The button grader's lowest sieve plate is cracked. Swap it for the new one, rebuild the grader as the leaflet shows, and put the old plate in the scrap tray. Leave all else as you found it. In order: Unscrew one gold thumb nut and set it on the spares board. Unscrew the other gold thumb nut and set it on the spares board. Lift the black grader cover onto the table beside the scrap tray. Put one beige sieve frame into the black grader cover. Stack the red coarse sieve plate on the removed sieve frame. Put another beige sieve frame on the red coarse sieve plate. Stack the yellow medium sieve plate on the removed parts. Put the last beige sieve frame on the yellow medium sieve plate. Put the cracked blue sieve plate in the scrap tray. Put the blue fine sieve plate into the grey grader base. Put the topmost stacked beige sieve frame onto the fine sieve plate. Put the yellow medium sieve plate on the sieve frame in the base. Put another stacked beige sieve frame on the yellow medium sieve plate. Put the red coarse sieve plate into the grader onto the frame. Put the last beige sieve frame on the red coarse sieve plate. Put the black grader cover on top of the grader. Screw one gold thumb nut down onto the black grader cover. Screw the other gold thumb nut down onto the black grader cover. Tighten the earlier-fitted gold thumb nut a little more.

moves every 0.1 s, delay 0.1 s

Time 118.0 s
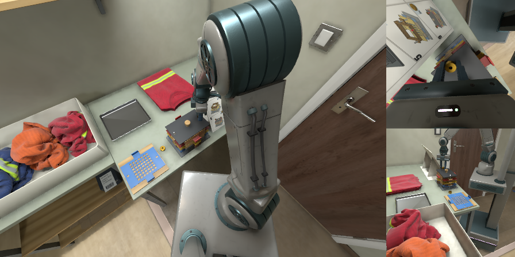C557 R509644361502600501511501401027e517525298 E506557

R498499498500446500500
R498499498500446500500
R499499498499447500500
R499499498499447500500
R499499498499447500500
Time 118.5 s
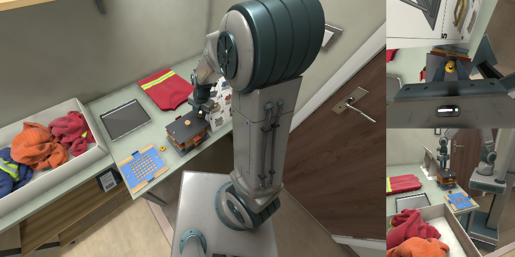C557 R509643361501600502587500451027e522524299 E506557

R499499498499448500500
R499499498499459500500
R499499498499469500500
R500499498500465500500
R500499498500455500500
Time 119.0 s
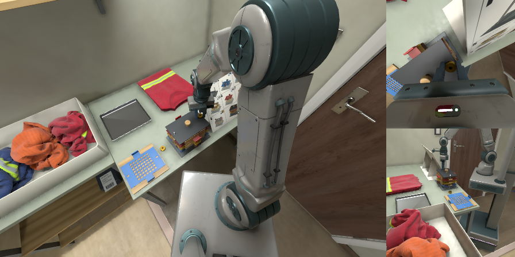C557 R510643362500600502597500524027e526523300 E506557

R500499498499449500500
R500499498499447500500
R500499498499446500500e506500502
R500499498499446500500
R500500499500447500500
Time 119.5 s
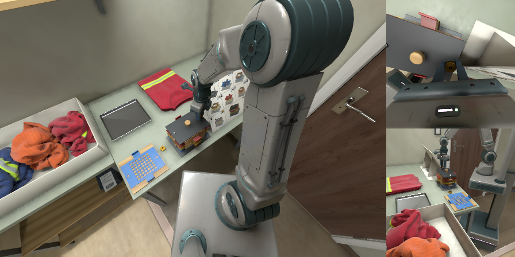C557 R509643362499600500540500592027e530523302 E506557

R501501499500447500500
R501500499500447500500
R501500500500447499500
R501499500500448499500
R500499500500448500500
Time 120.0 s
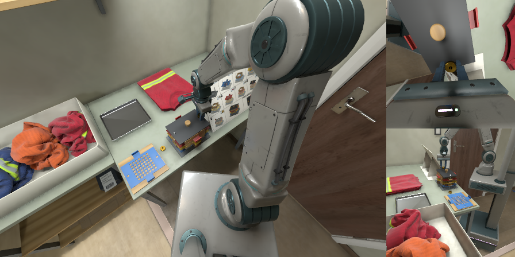C557 R509643363500600499448500586027e535524303 E506557

R500499500500447500500
R501500500500449500500
R500499500500460500500
R500499500500473500500
R499499500500486500500
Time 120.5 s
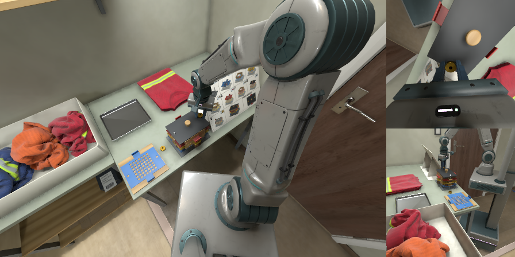C557 R508643362501600499402501520027e539524305 E506557

hold
hold
R500496500500501500500
R500493500
R501490500500502500500
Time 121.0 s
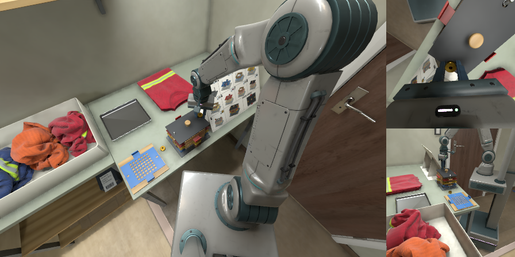C557 R508642362501600499401501513027e540524305 E506557

R501490500500503500500
R500491500500505500500
R500492500500508500500
R500492500500511500500
R500492501500514500500
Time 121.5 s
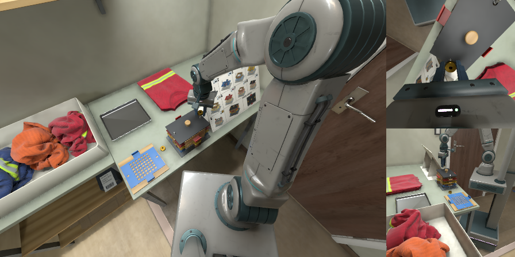C557 R508637362501600499402501522027e540523301 E506557

R500490500500517500500
R499489498500519500500
R495492494500520500500
R492496491500520500500
R490499489500520500500
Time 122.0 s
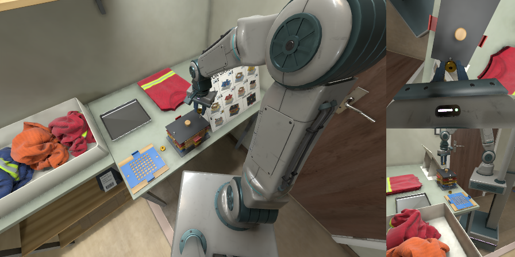C557 R507633361500600499414501552027e539521298 E506557

R489500488500520500500
R489501487499520500500
R490501487500520500500
R490501487500520500500
R490501487500520500500
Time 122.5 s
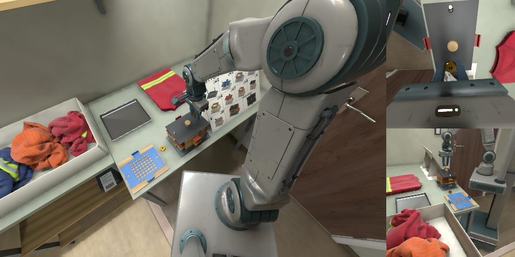C557 R502633355500600499438501579027e536520294 E506557

R490501488500520501500
R490500488500519501500
R491499488500519500500
R490499488500520500500
R490500488500520500500
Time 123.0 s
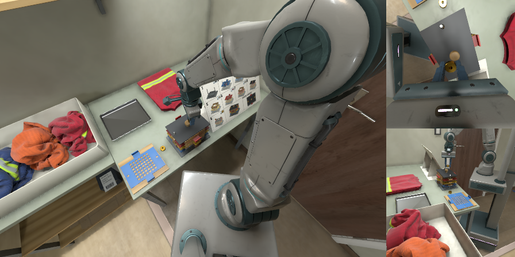C557 R497633349499600500470500595027e534519290 E506557

R490500488500520500500
R490500488499520500500
R490500489499520500500
R490500489500520500500
R489500488500520500500
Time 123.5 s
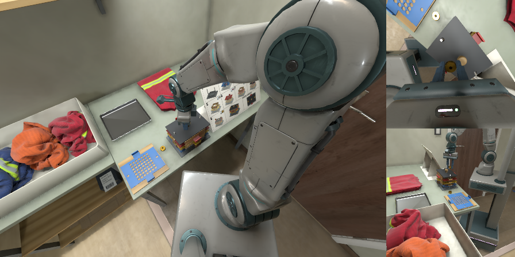C557 R492634342499600499506501600027e532519288 E506557

R488500488500520500500
R488500489500520500500
R489500489500520501500
R489500489500520501500
R490501489500520500500
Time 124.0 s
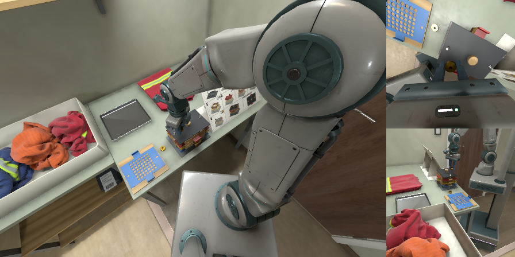C557 R487634336499600500541500591027e531518286 E506557

R489501489500520500500
R490501489500520500500
R491501489500520500500
R491501488500519500500
R490500488500520500500
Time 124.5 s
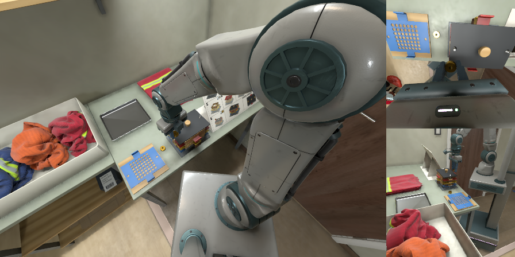C557 R481634330499600501571500571027e529518284 E506557

R489500488500520501500
R489500489500520501500
R490500489500520500500
R490500489500520500500
R491500488500520500500
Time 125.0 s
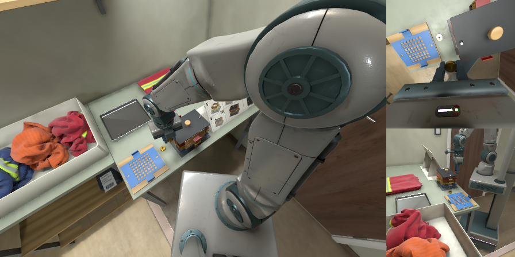C557 R476634324499600501591500541027e528518283 E506557

R491500488499520500500
R491501489499520500500
R491504491500520500500
R494508493500520500500
R498511496500520501500
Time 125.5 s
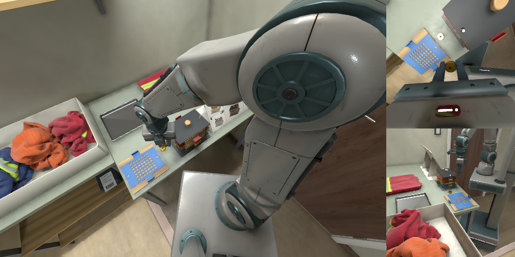C557 R471635319500600501600500510027e526518282 E506557

R500513499500520501500
R501514500500520500500
R500516501500520500500
R500517500501519500500
R501516500501520500500
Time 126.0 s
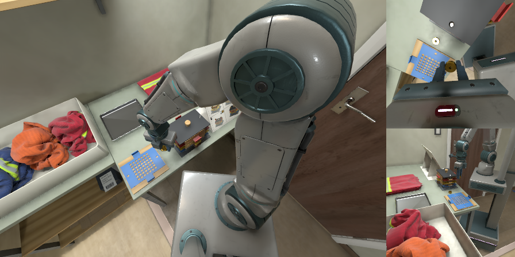C557 R471643318500600501595501470027e522520286 E506557

R500516499500520500500
R500516500500520500500
R499516500500519500500
R499515500500519500500
R499515500500519500500
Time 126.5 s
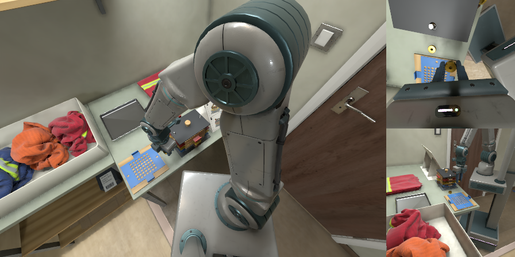C557 R470652317501600501579500439027e516522290 E506557

R501518500500517501500
R501521500500514501500
R501524500500508500500
R500525500
R500525500
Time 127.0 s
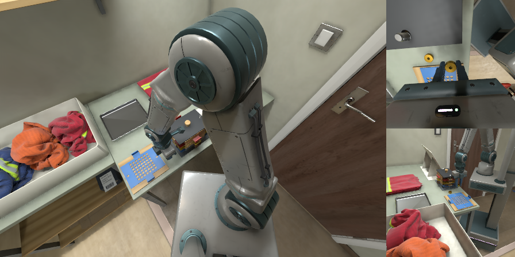C557 R470662317501600501562500422027e508526294 E506557

R500524500
R501521499
R501517498
R501512499
R500507500
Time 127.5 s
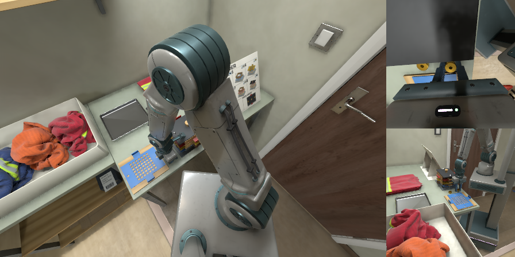C557 R470673317501600501563500422027e499533300 E506557

R500506500500501500500
R500505500
R500505500
hold
hold
R500503500
R500502500
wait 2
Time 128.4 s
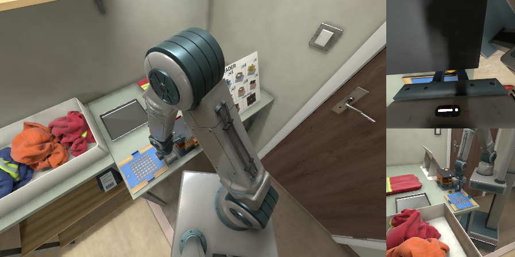C557 R470675317501600501562501422027e497534301 E506557

R500502500500500500515
R500502500500500500514
hold
hold
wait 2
R500493500
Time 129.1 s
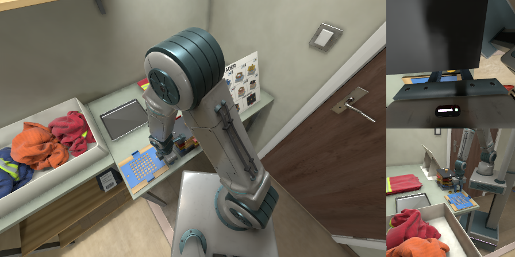C557 R470675317501600501562501422041e497534301 E506557

R499483500
R500472501
R501465502500499500505
R502461502500495500500
R502461501500491500500
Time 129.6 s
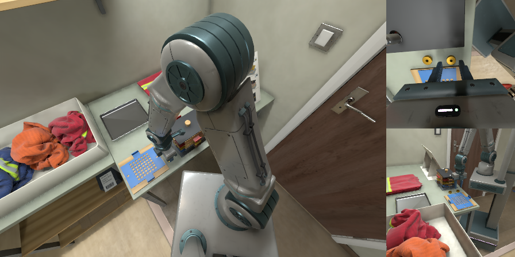C557 R471663317501600501563501422046e505528296 E506557

R501466501500486500497
R501472502500482500500
R501475503500480499500
R502474504500480499500
R503474504500480500500
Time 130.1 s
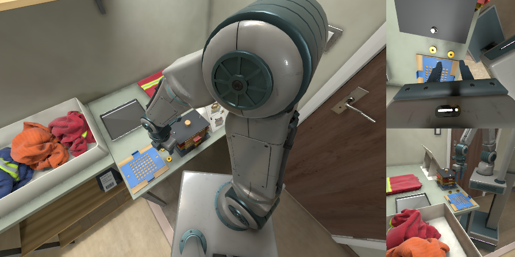C557 R471647318500600502583501444043e518521288 E506557

R503476503499480500500
R504478504500481500504
R504481507500481500500
R508486511500481500497
R512491516500480500500
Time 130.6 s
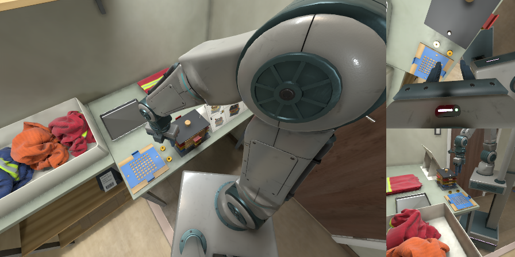C557 R474635321499600502597501476046e526518282 E506557

R515494519500480499500
R516496521500480499500
R515499522500481500500
R516501521500481500500
R516501521500480500500
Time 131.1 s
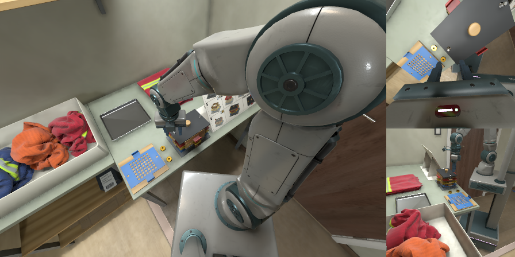C557 R481633332499600501599501511044e528518283 E506557

R516501521500480500500
R515500522500480500500
R515499522500481500500
R515499521500482500500
R515499520500483500500
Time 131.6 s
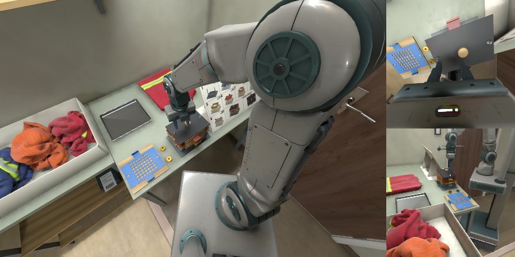C557 R489633343499600501589501545044e529519288 E506557

R513501517501485499500
R510504513501488499500
R505509508500493500500
R502513504
R500510501
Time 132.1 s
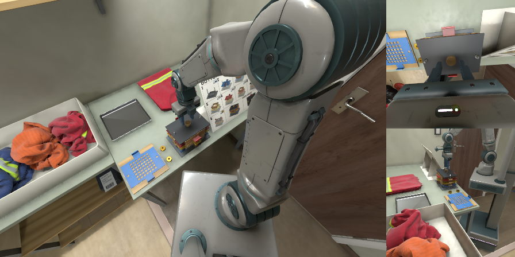C557 R494635350499600500578501562044e530520292 E506557

hold
R500500499
hold
R500501500500500500503
R501505500
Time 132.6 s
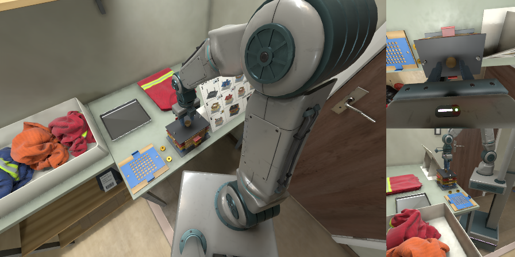C557 R494637350499600500578501562044e530521294 E506557

R501510500500500500495
R502513499
R501513498
R501511499
R500509500
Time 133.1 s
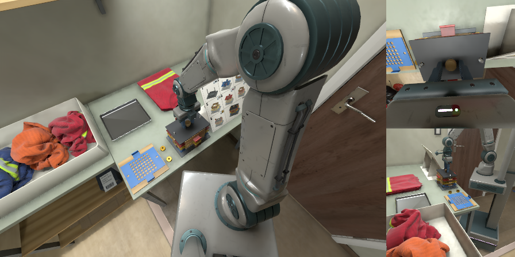C557 R495642350499600500578501562040e529522297 E506557

hold
R500502500500499500503
R500500500
R500500500500500500495
hold
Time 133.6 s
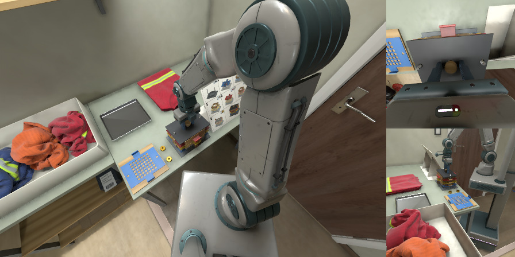C557 R495644350499600500578501563043e528522299 E506557

hold
hold
R500500500500500500462
hold
hold
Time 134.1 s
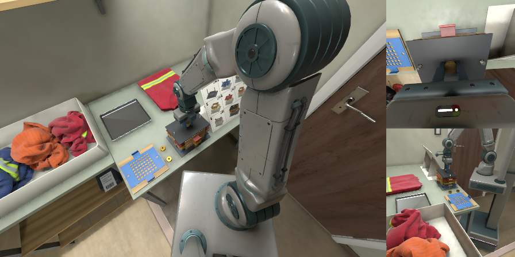C557 R495644350499600500578501563027e528522299 E506557

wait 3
R500496500
R501493500
R500490500
R500489500
R500488501
R500488500
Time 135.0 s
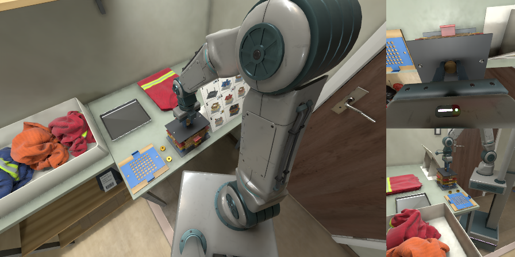C557 R495642350499600500578501563027e529521296 E506557

R500488499
R500489499
R500493499
hold
hold
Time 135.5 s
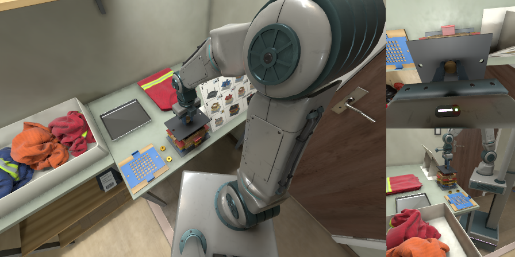C557 R495636350499600500578501562027e530520293 E506557

R492499504
R483498509501499500500
R474498513
R469497515500499500500
R462496519500499501500
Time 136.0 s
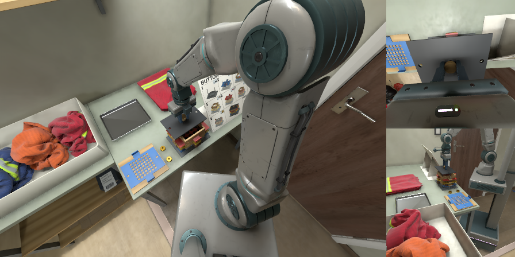C557 R489635353499600501577500563027e528522296 E506557

R456495522500498501500
R453497522
R453500521501498500500
R455504521
R459509520500499500500
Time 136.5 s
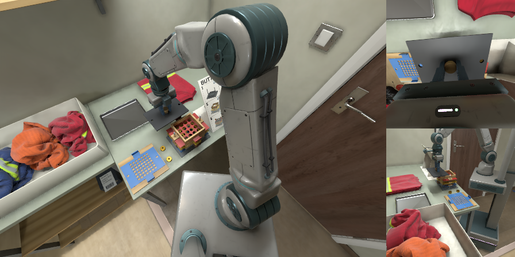C557 R466634363499600501576500565027e517529308 E506557

R470520513
R483531506500499501500
R494535501
R499535500
R501534498
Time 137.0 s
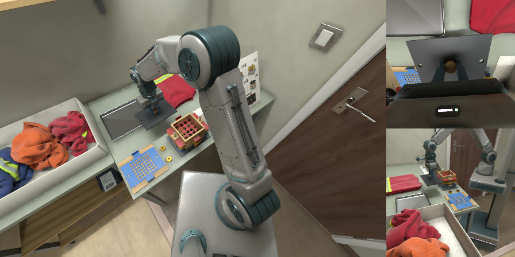C557 R453646369499600501575501566027e507539318 E506557

R501532497
R501527498
R502523499
R502520499
R502517498
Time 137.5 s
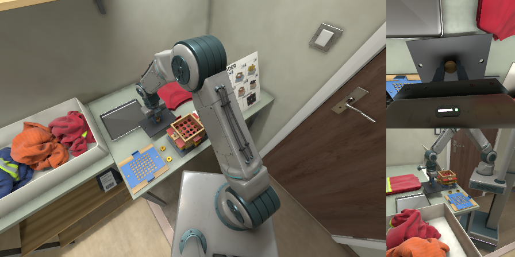C557 R453662368499600501575501566027e503546323 E506557

R501510498
hold
hold
hold
R502505500
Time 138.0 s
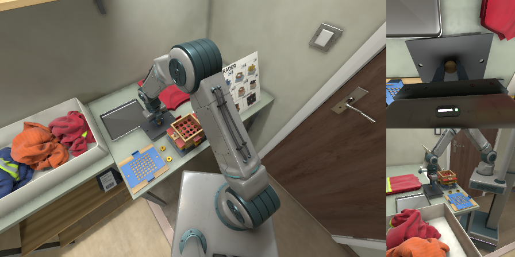C557 R453666368499600501575500566027e501547324 E506557

R503509500498500500500
R503511499
R502509500
R501508498
R500508498
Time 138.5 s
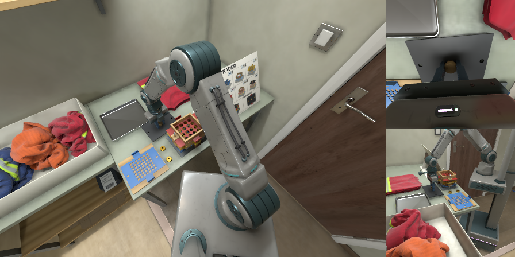C557 R454671368499600500575501566027e501550326 E506557

R500508499
R501507500
R500507500
R500507500
hold
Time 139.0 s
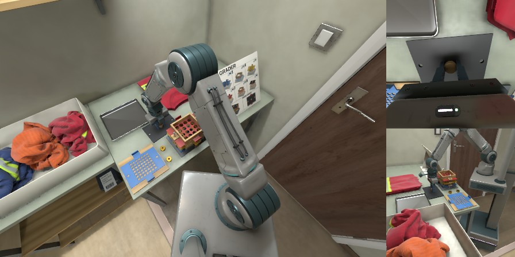C557 R454673368499600500575501566027e499551328 E506557

R500508500
hold
hold
R500506500
R500505500
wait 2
R500505500500500500515
hold
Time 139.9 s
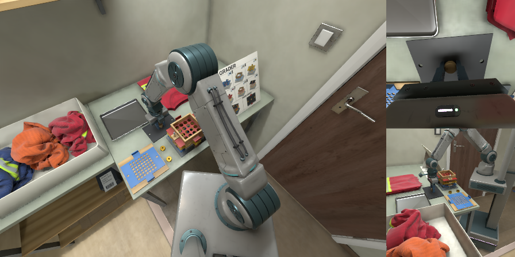C557 R454673368499600500575501566027e500551328 E506557

hold
hold
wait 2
R500496500
R500486500
R500473500500501500500
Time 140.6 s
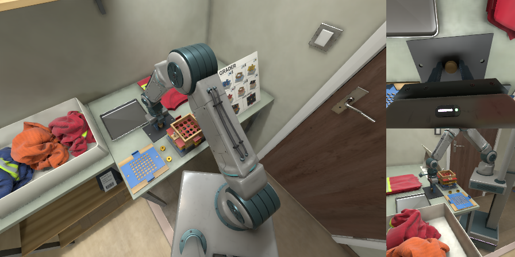C557 R454673367499600500575501566042e500551327 E506557

R500465500500503500496
R501461499500509500500
R502459498500515500492
R504459496500519500500
R505461495499520500497
